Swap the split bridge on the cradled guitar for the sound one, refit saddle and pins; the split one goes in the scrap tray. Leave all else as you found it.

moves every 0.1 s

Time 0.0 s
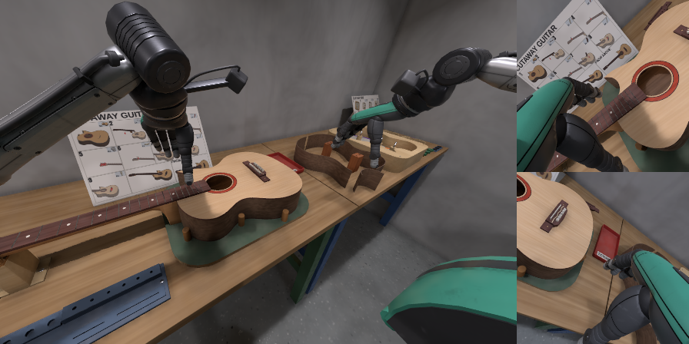C533 R564544351500600500454500589096t515488623i521606624m504606625r487607622l472604602e618510258 L464547329500600500545500411096t515512623i521394624m504394625r487393622l472396602e415541262

hold
B501497501
B502488503
B505477506
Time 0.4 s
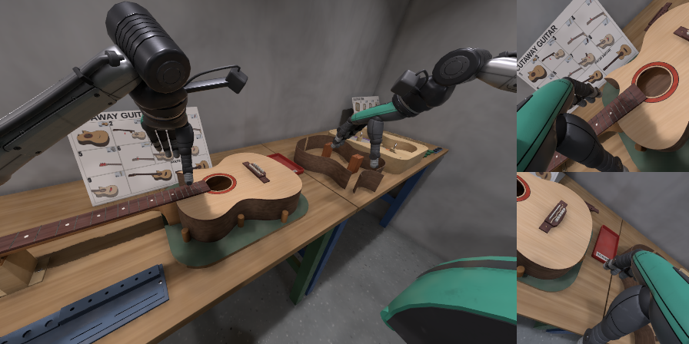C533 R564543351501600500454500589096t515488623i521606624m504606625r487607622l472604602e618510258 L464547329500600500545500411096t515512623i521394624m504394625r487393622l472396602e416541262

B508466510
B510456512
B511448514
B513444516
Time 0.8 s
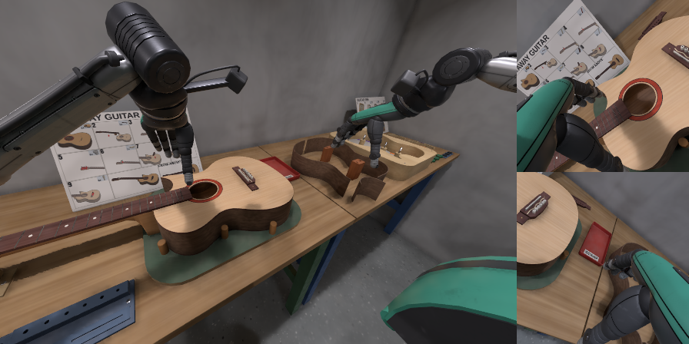C533 R564544351500600500454500589096t515488623i521606624m504606625r487607622l472604602e616510255 L464547329500600500545500411096t515512623i521394624m504394625r487393622l472396602e413541261

B514441517
B513441516
B512443516
B512448514
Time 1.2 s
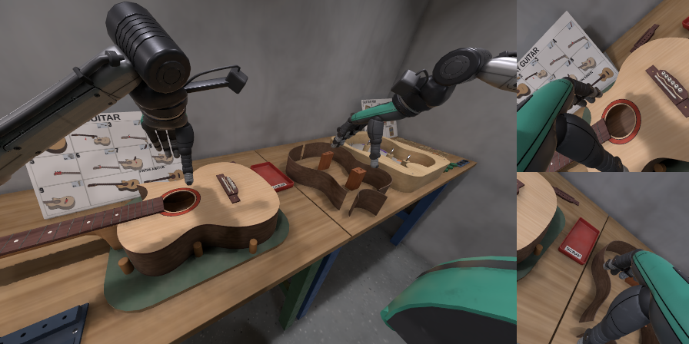C533 R564544351500600500454500589096t515488623i521606624m504606625r487607622l472604602e616510255 L463547329499600500545500411096t515512623i521394624m504394625r487393622l472396602e413541260

B510455512
B508465510
R497498498 B505476507
B503488503
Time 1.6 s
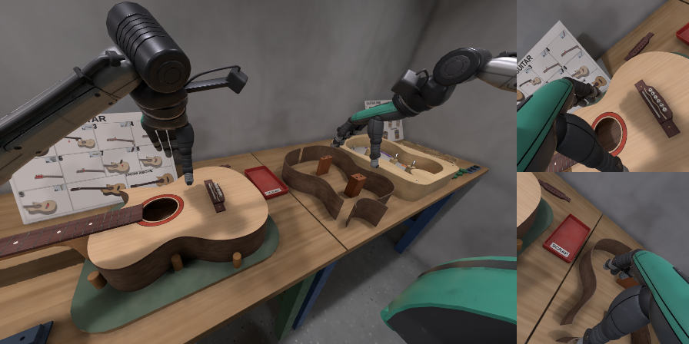C533 R564544350500600499454500589096t515488623i521606624m504606625r487607622l472604602e617510257 L463547329499600500545500411096t515512623i521394624m504394625r487393622l472396602e414541261

L497499497
hold
hold
hold
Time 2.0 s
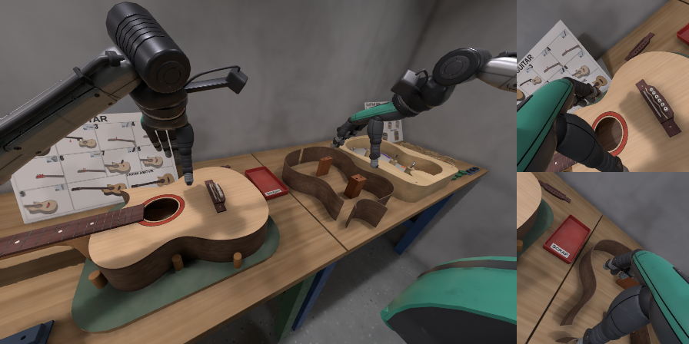C533 R564544351500600500454500589096t515488623i521606624m504606625r487607622l472604602e618510258 L464547329500600500545500411096t515512623i521394624m504394625r487393622l472396602e416541262

hold
hold
hold
L496499497501502500500
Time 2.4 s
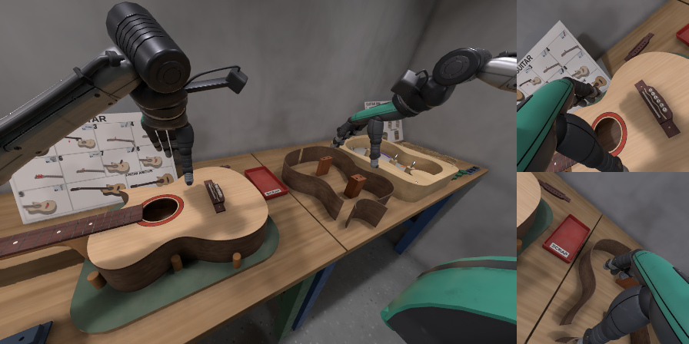C533 R564544351500600500454500589096t515488623i521606624m504606625r487607622l472604602e618510258 L463547329500600500545500411096t515512623i521394624m504394625r487393622l472396602e415541262

L492500495501505499500e487499492
L486500491502509498500e474498483
L480500488503512497500e466498475
L474500485503515496500e463502469
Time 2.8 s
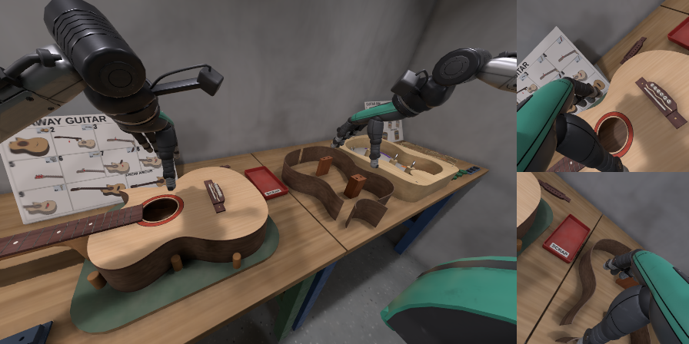C533 R564544351500600500454500589096t515488623i521606624m504606625r487607622l472604602e618510258 L457548325502600503532502405096t515512623i521394624m504394625r487393622l472396602e406541255

L472500483503517496500e464508465
L471501482503518496500
L471501483503518496500
L472501484503518496500
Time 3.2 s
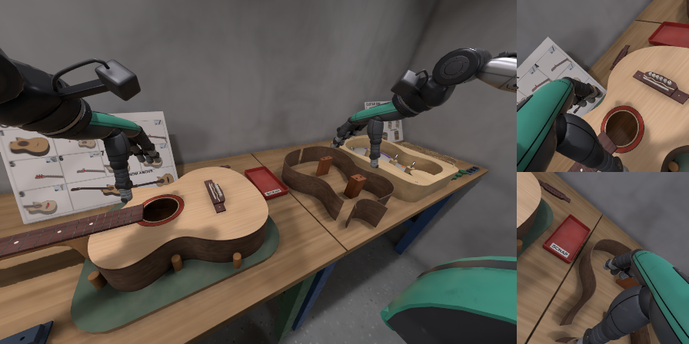C533 R564544351500600500454500589096t515488623i521606624m504606625r487607622l472604602e618510258 L445548318509599506507506400096t515512623i521394624m504394625r487393622l472396602e393546241

L472501484503518496500e482519466
L471501485503517496500e486519468
L471501485503517496500
L471501485504517496500
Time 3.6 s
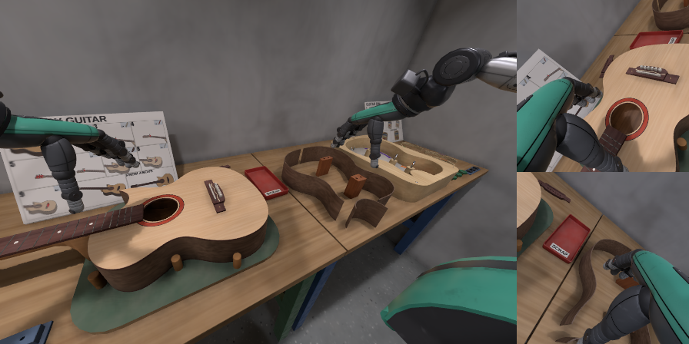C533 R564544351500600500454500589096t515488623i521606624m504606625r487607622l472604602e618510258 L434548311517598508482511402096t515512623i521394624m504394625r487393622l472396602e386553227

L471502484503518496500
L472502484503517496500
L474501485503516496500
L477501488503514497500
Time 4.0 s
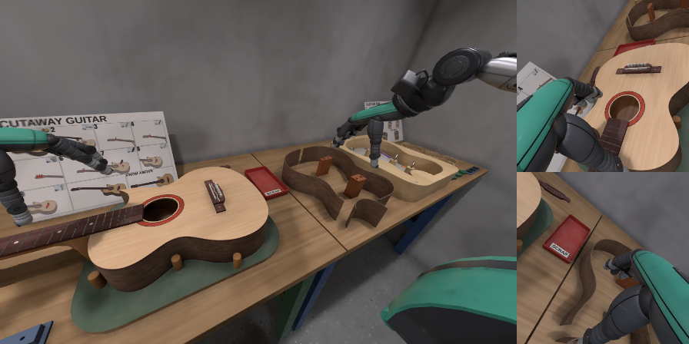C533 R564544351500600500454500589096t515488623i521606624m504606625r487607622l472604602e618510258 L423549305524597509460518410096t515512623i521394624m504394625r487393622l472396602e384557216

L482501491502512498500
L488501494501508499500
L493501496500504499500
L497500498
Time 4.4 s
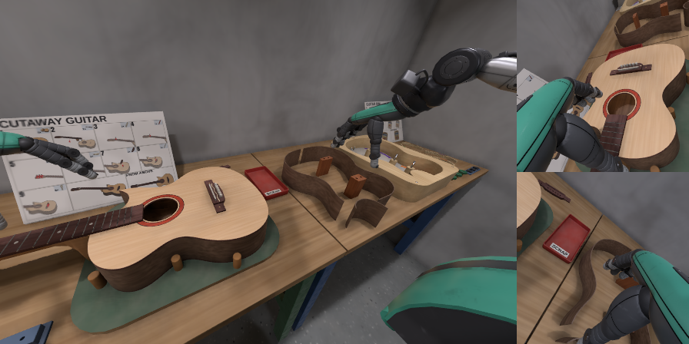C533 R564544351500600500454500589096t515488623i521606624m504606625r487607622l472604602e618510258 L418549302527596508451520415096t515512623i521394624m504394625r487393622l472396602e383558213

L499499499500501500500
hold
hold
L500500500
R499500500500499500500
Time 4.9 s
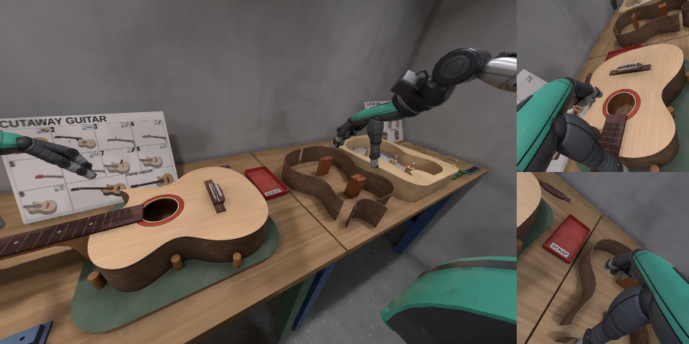C533 R564544351500600500454500589096t515488623i521606624m504606625r487607622l472604602e618510258 L418549302527596508451520415096t515512623i521394624m504394625r487393622l472396602e383558213

R497502502499497501500
R494505504499495503500e503511510
R491509505499492504500e503517516
R486511507498489505500e503521520
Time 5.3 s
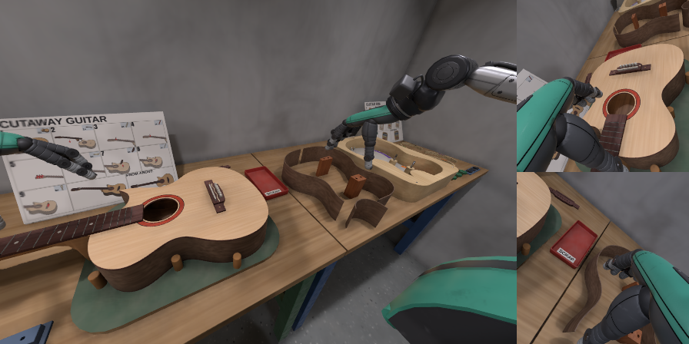C533 R561547352496600498446500584096t515488623i521606624m504606625r487607622l472604602e619514262 L418549302527596508451520415096t515512623i521394624m504394625r487393622l472396602e383558213

R481513508498486505500e501525527
R475515509498483506500e499529531
R468516509498480507500e496530534
R461517509499477507500e491532539
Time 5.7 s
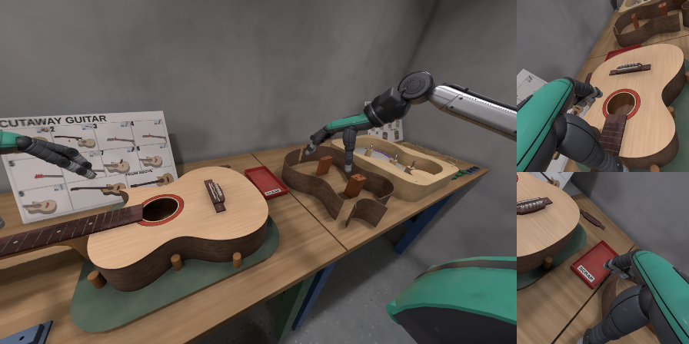C533 R549553356488599493426496567096t515488623i521606624m504606625r487607622l472604602e618525274 L418549302527596508451520415096t515512623i521394624m504394625r487393622l472396602e383558213

R454515508500475507500e485532542
R448514505501473507500e479530544
R443513501502472507500e474527544
R439509498503471507500e468524542
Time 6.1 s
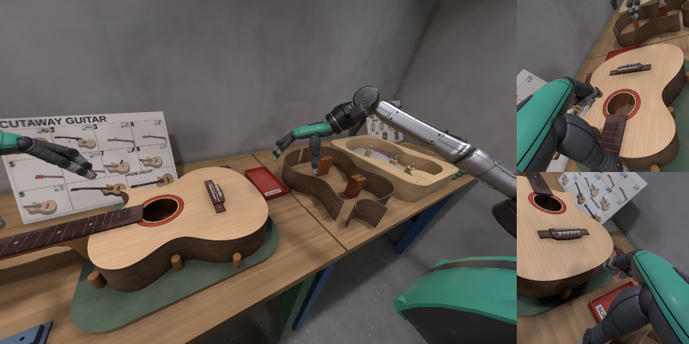C533 R526559357482598488407487533096t515488623i521606624m504606625r487607622l472604602e610538292 L418549302527596508451520415096t515512623i521394624m504394625r487393622l472396602e383558213

R438506494504471506500e463518541
R438503490505471506500e461513537
R439501487506472506500e459509533
R443500485506474505500e460505528
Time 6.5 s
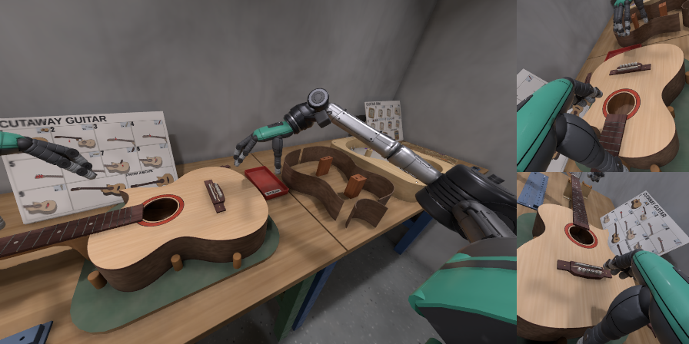C533 R500560353480597487403478491096t515488623i521606624m504606625r487607622l472604602e593545308 L418549302527596508451520415096t515512623i521394624m504394625r487393622l472396602e383558213

R449498483506477504500e462502523
R456497482505480504500e466502518
R463497483505482503500e470500514
R471497486504486502500e476498510
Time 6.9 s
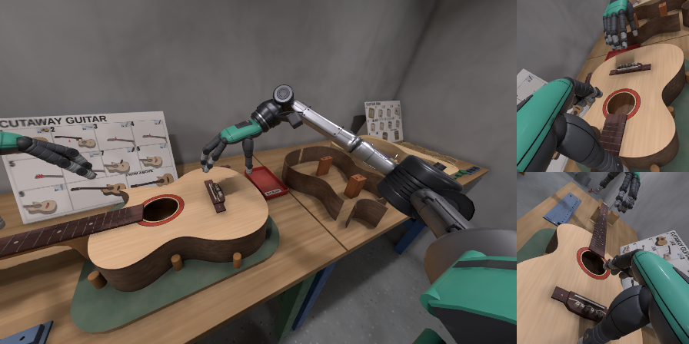C533 R482559346479597488411476462096t515488623i521606624m504606625r487607622l472604602e578545317 L418549302527596508451520415096t515512623i521394624m504394625r487393622l472396602e383558213

R480498490503490502500e482498507
R488498494502494502500
hold
R500500499500500500500
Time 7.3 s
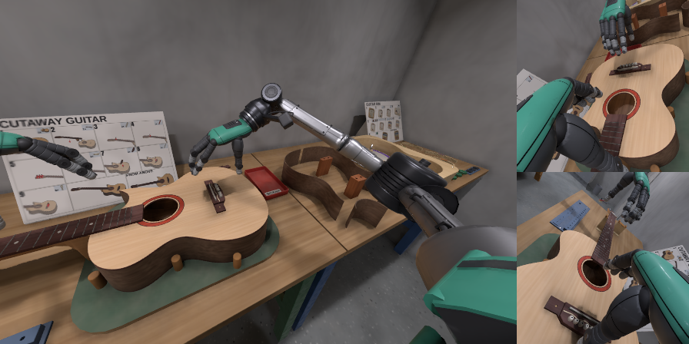C533 R478559344478597489414475455096t515488623i521606624m504606625r487607622l472604602e573544319 L418549302527596508451520415096t515512623i521394624m504394625r487393622l472396602e383558213

R501500500
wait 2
Ri499500500m500495500r500499500
Ri497500500m500471496r500482501l500495503
Ri495500500m501447477r501452490l503467506
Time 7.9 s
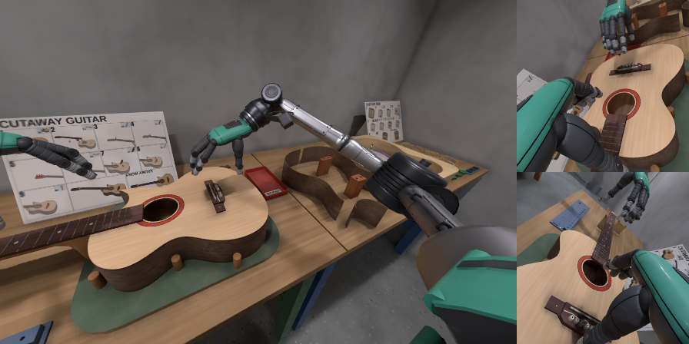C533 R478559344478597489414476455096t515488623i520606624m504596625r487601622l472603603e573544319 L418549302527596508451520415096t515512623i521394624m504394625r487393622l472396602e383558213

Rm502448460r502438461l507440489
Ri497500500m502470456r502458450l507444460
Rr501484463l502472455
Rm500499489r501498482l501495473
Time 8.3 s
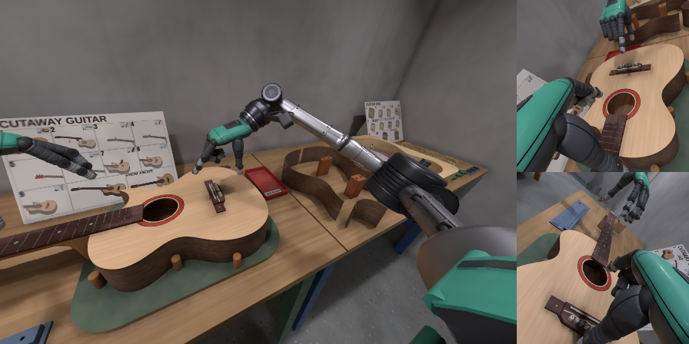C533 R478559344478597489414475455072t515488623i515605624m506544577r490541574l479538571e573544319 L418549302527596508451520415096t515512623i521394624m504394625r487393622l472396602e383558213

Rm500500497
R500500500t500502501i500494502r500500495l501501495
R500504500t500507501i500488501
R500508500t500512501i500486500
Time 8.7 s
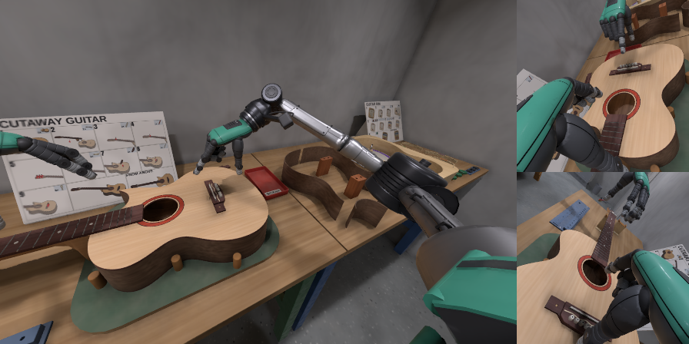C533 R478559344478597489414475455067t515490624i515598626m506544575r490540567l479539560e573545319 L418549302527596508451520415096t515512623i521394624m504394625r487393622l472396602e383558213

R500511500t500514501i500489496
R500513500i500490488
R500514499i501488484
R500514499t500501497i501490487
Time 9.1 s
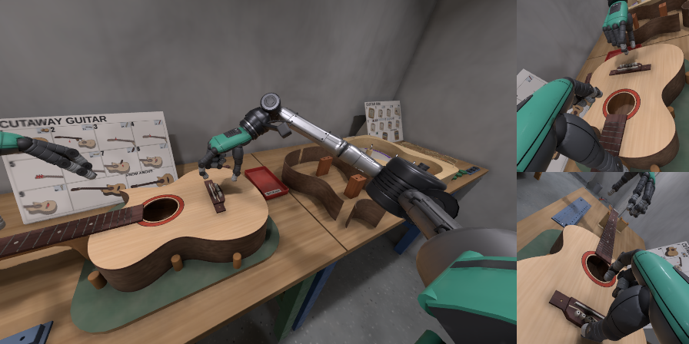C533 R478565344478597489414476455043t515504625i516580614m506544575r490540566l479539559e574547318 L418549302527596508451520415096t515512623i521394624m504394625r487393622l472396602e383558213

R500514500t500505493i501490494
R500515500t500510485i501491499
R500515500t500510484i501488500
R499514500t500509489i501489500
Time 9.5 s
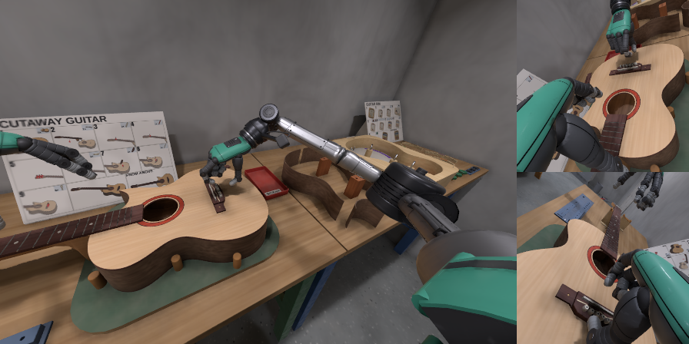C533 R478571344478597489414475455026t516515611i517568608m506544575r490540566l479540559e575549317 L418549302527596508451520415096t515512623i521394624m504394625r487393622l472396602e383558213

R499512500t501509495i501494500
R500509500t502510498i501497499
Rt501510499
R500501500t501509500i500499500
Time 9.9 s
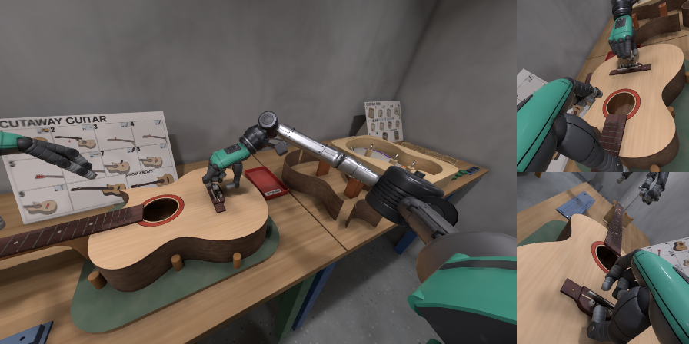C533 R478575344478597489414476455012t517526606i518561608m506544574r490540566l479540559e575551317 L418549302527596508451520415096t515512623i521394624m504394625r487393622l472396602e383558213

Rt500500499i500497499
Rt500505497i501491496m500500498r500501498l500500498
Rt500501500i499500500m500499500r501500500l500499500
Rt500502501i499503501m500500501r500500501
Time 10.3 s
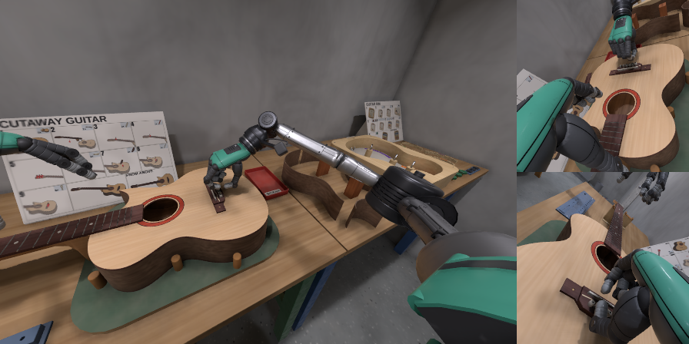C533 R478575344478597489414476455003t517532605i519556606m506543573r490540565l479539559e575551317 L418549302527596508451520415096t515512623i521394624m504394625r487393622l472396602e383558213

R500500499t500501501i499503502m500500501r500500501l500500501
R500504499t501507497i501493497m500500498r500500498l500501499e502498500
R500509500t500501500i500501500m500500499r500501500l501500500
R500512501t500500501m500500501r500500501
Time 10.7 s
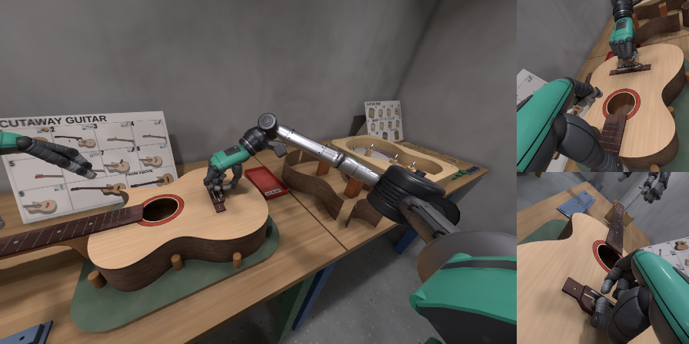C533 R478577344478597489414475455000t518535604i519556606m506543573r490540565l479539559e575551317 L418549302527596508451520415096t515512623i521394624m504394625r487393622l472396602e383558213

R501513500i499505502r500500501l500500501
R501511500m500500501
R500508500
R500506500
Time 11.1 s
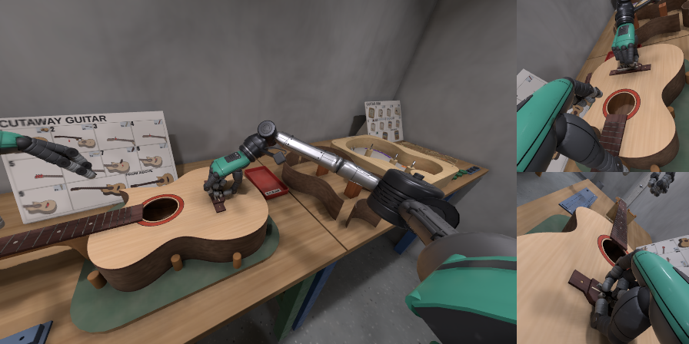C533 R478581344478597489414475455004t517534606i518561608m506543575r490540566l478539560e575552317 L418549302527596508451520415096t515512623i521394624m504394625r487393622l472396602e383558213

R500505500
hold
R500504500t500499501
Rt500498502
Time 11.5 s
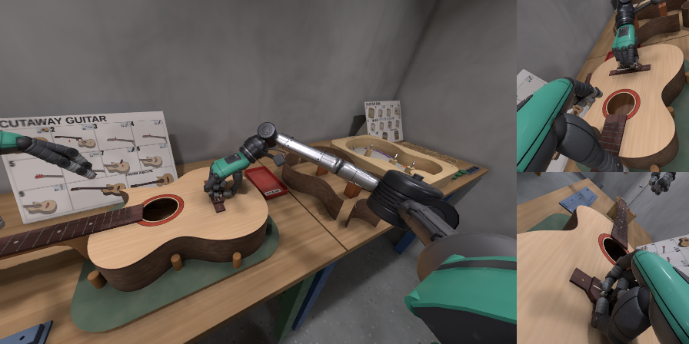C533 R478582344478597489414475455002t517535605i518561608m506543575r490540566l478539560e575553317 L418549302527596508451520415096t515512623i521394624m504394625r487393622l472396602e383558214

hold
hold
Rt500497503
hold
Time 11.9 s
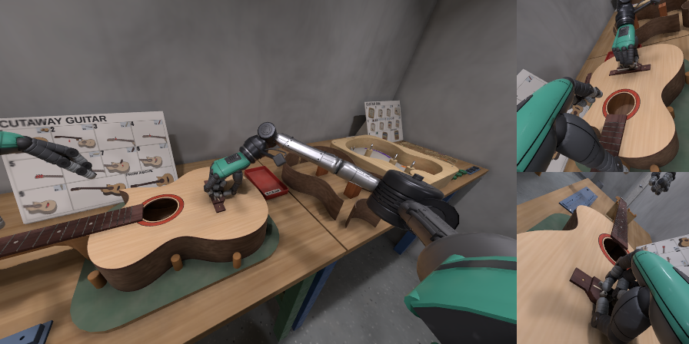C533 R478582344478597489414475455002t517535605i518561608m506543575r490540566l478539560e575553317 L418549302527596508451520415096t515512623i521394624m504394625r487393622l472396602e383558214

Rt501496503
hold
Rt501496504
Rt500496504
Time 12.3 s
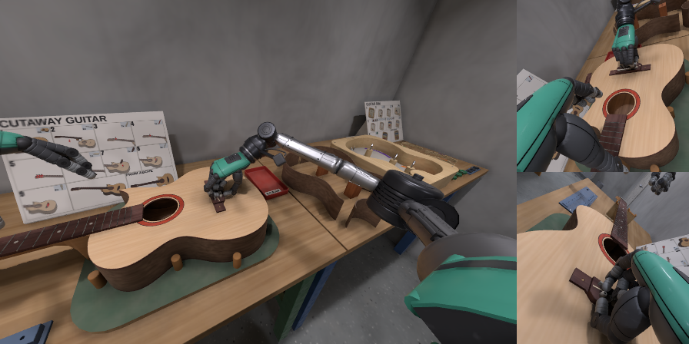C533 R478582344478597489414475455003t518534605i518561608m506543575r490540566l478539560e575553317 L418549302527596508451520415096t515512623i521394624m504394625r487393622l472396602e383558214

Rt500495504
hold
Rt500499502i500497500
Rt500502501i501495500
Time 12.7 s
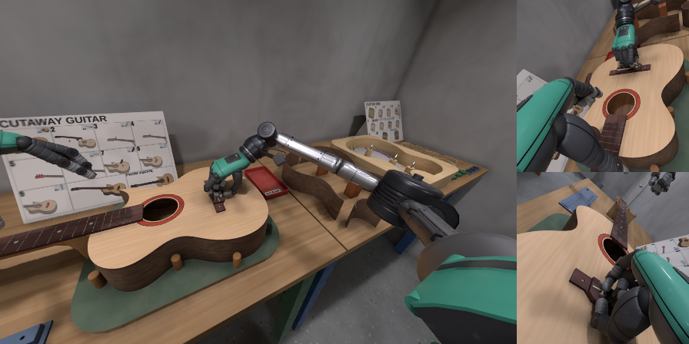C533 R478582344478597489414475455003t518534606i518560608m506543575r490540566l478539560e575553317 L418549302527596508451520415096t515512623i521394624m504394625r487393622l472396602e383558214

Rt500503501
Ri500500499
Rt500502501i500500499
hold
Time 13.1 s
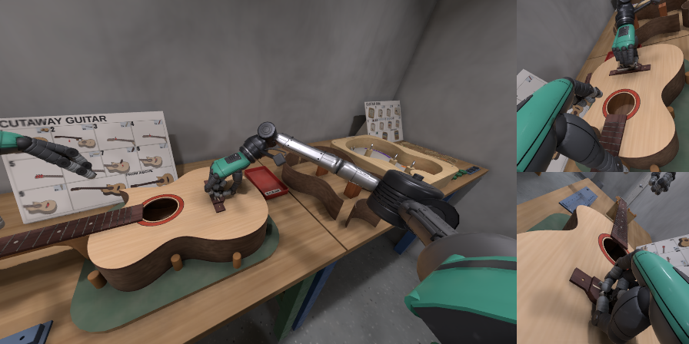C533 R478582344478597489414476455000t517537605i518560608m506543575r490540566l478539560e575553317 L418549302527596508451520415096t515512623i521394624m504394625r487393622l472396602e383558214

Rt500502501
hold
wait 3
Rt500501501
R499503499t500500499i500496498m500500499
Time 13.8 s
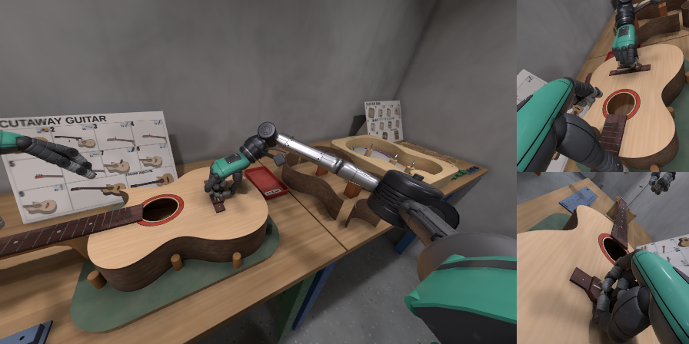C533 R478582344478597489414475455000t517539605i518560608m506543575r490540566l478539560e575553317 L418549302527596508451520415096t515512623i521394624m504394625r487393622l472396602e383558213

R499502499t501506496i501490495m500500497r500500497l501500498
R499500499t502512493i503485492
R500498499t502513493i503486492m500500497r500500497l501500497
R500496499t502515492i503486492m500500497r500500497
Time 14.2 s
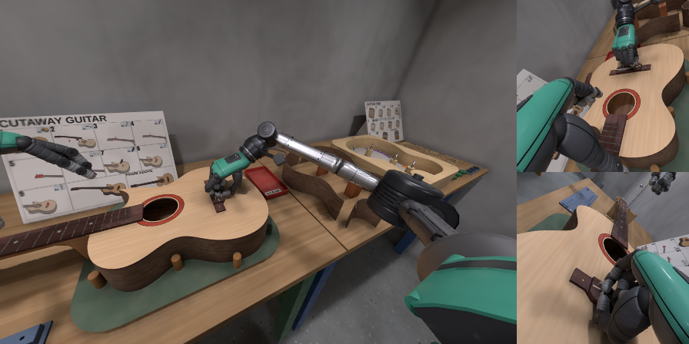C533 R478582344478597489414476455000t517539605i519556607m507543571r490540563l479539557e575553316 L418549302527596508451520415096t515512623i521394624m504394625r487393622l472396602e383558213

R500494499i503486492m500500497r500500497l500500498
R500491499t502515491i503485491m500500497r500500497l500500498
R500490500t503516490i504484490m500500497r500500497l500500498
R500491500t503517490i504484489m500500497r500501497l500501498
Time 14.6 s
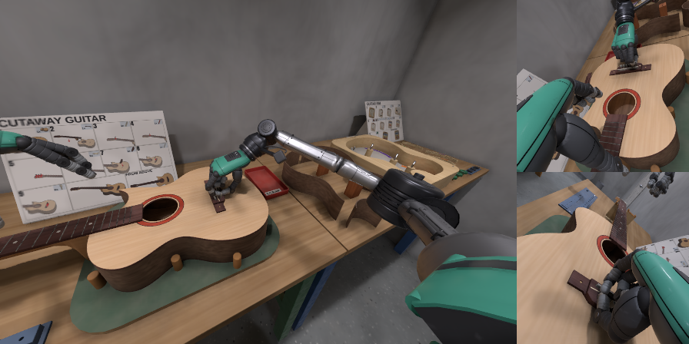C533 R478580344478597488414476455000t517540606i518556609m507543567r490540560l479539555e575552316 L418549302527596507451520415096t515512623i521394624m504394625r487393622l472396602e383558213

Rt503518489m500500497l500501498
Rm500500497r500501498l500501498
Rt503515490i504485489m500501498l500501498
Rt502511493i503488492m500501498r499501498l500501498
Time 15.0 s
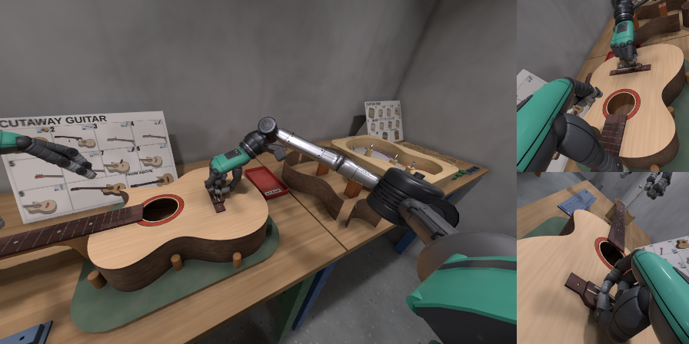C533 R478579344478597489414475455000t517540606i518556609m507544564r490541557l479541552e575552317 L418549302527596508451520415096t515512623i521394624m504394625r487393622l472396602e383558213

Rt501507496i502493495
Rt500503499i500497499m500499500r500500501l500500501
Rt500500499i500501501m500499501
Rt500499499i500501500
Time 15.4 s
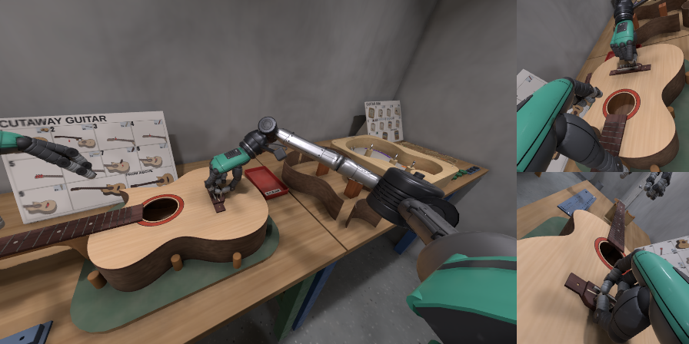C533 R478578344478597489414475455000t517539607i518557610m507544563r490542557l478541552e575552317 L418549302527596508451520415096t515512623i521394624m504394625r487393622l472396602e383558213

Rt500498500i500502500l500499500
Rt500498500i499503500
Rt500495501i499505500m500500502r500499501l500499501
Rt500496500i499503499m500500506r500499504l501499504
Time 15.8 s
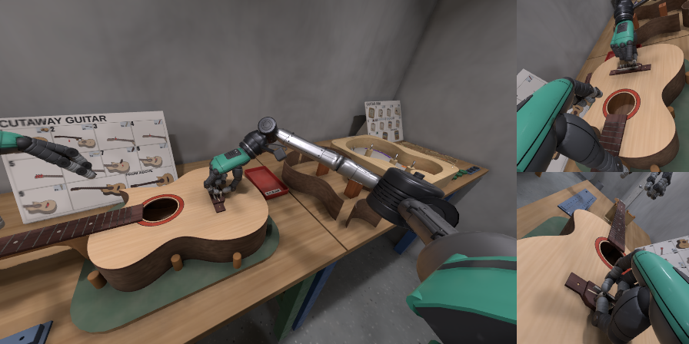C533 R478579344478597489414476455003t517535607i518561609m507543565r490541558l478540553e575552317 L418549302527596508451520415096t515512623i521394624m504394625r487393622l472396602e383558213

Ri500501499m500500506l501499503
Ri500499499m500500506
Rm500500505r500500502l500500502
R499500502m500500502r500500502
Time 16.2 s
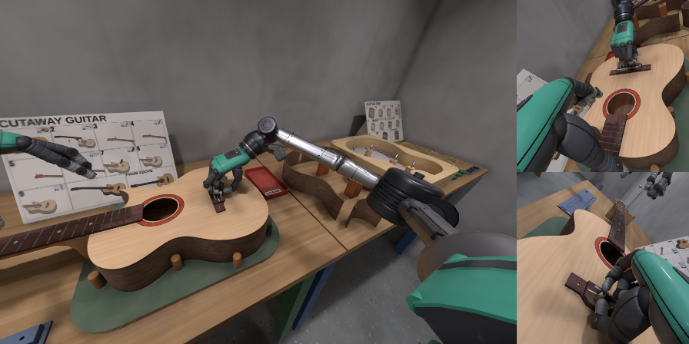C533 R478579344478597489414476455004t517533606i518561608m507543573r490540562l479539557e575552317 L418549302527596508451520415096t515512623i521394624m504394625r487393622l472396602e383558213

R497501504500501500500m500500502r500500502
R496504505r500500502l500500502
R497506505r500500502
R499507503r500500502l500500502
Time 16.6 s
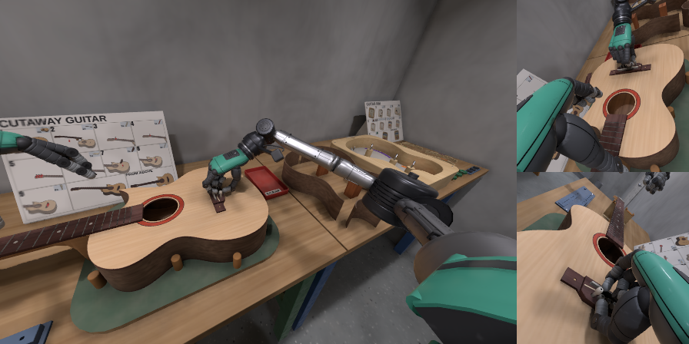C533 R476581346478597489414475456004t517533606i518561608m507543574r490540565l478539559e573552317 L418549302527596508451520415096t515512623i521394624m504394625r487393622l472396602e383558213

R500506501r500500502
R500505499
R500505499
hold
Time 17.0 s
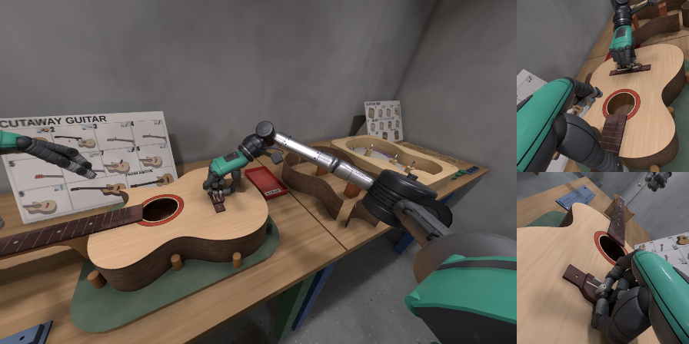C533 R476582346478597489414475456003t517534605i518561608m507543574r490540566l478539560e573553317 L418549302527596508451520415096t515512623i521394624m504394625r487393622l472396602e383558213

hold
Rt501499502
hold
Rt501498503
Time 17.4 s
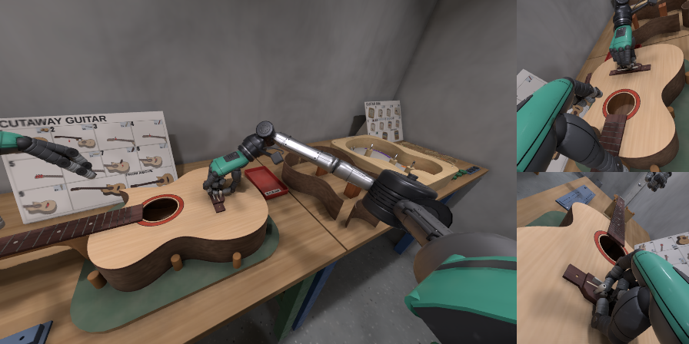C533 R476582346478597489414475456003t517534605i518561608m507543574r490540566l478539560e573553317 L418549302527596508451520415096t515512623i521394624m504394625r487393622l472396602e383558213

hold
Rt501498503
hold
Rt502497503
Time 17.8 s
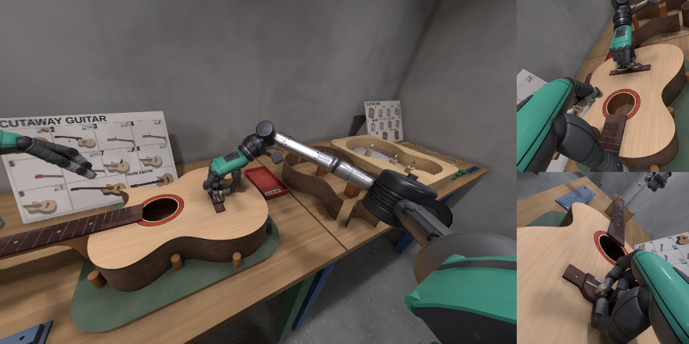C533 R476582346478597489414475456003t517534605i518561608m507543574r490540566l478539560e573553317 L418549302527596508451520415096t515512623i521394624m504394625r487393622l472396602e383558213

hold
R499504499t502497504
hold
Rt501497504
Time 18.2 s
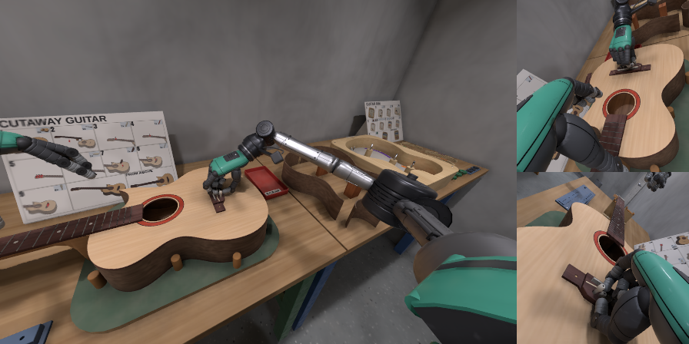C533 R476582346478597489414475456003t518534606i518561608m507543574r490540566l478539560e573553317 L418549302527596508451520415096t515512623i521394624m504394625r487393622l472396602e383558213

Rt500503501i501495500
hold
Ri501495500
Ri500500499
